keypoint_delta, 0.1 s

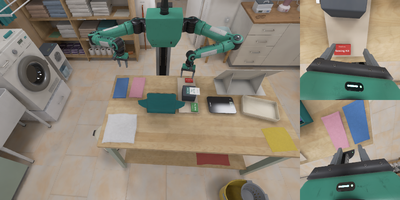R -265 846 970, 0 100 0, -98 0 21, 50. L 291 1014 979, -4 98 -18, -97 1 25, 89. Base. Camera 1988, -4 81 58, 100 5 0

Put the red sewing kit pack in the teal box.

R500500500 L526523520499499485513499510
